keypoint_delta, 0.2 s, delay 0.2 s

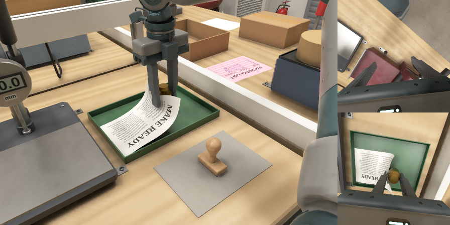R -24 348 567, 0 100 0, 81 0 59, 42. L -465 164 38, 0 100 0, -17 0 -99, 128. Camera 409, -2 57 82, 100 3 0

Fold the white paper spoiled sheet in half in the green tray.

R470481477504500502496501496 L500500501
